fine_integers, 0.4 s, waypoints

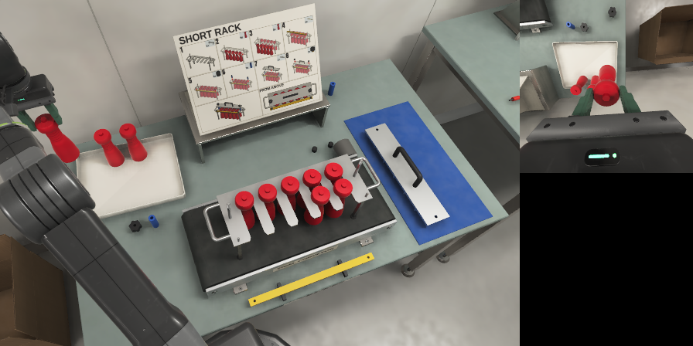R 769 88 362, 0 0 -100, 17 98 0, 48. Base. Camera 40 -63 1082, 42 -26 -87, -51 -86 1
76858,8763,36184,-2751,-31273,47,4771,0,0,0

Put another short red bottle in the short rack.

71947,5313,43089,-3293,-31221,46,3823,2,9,0
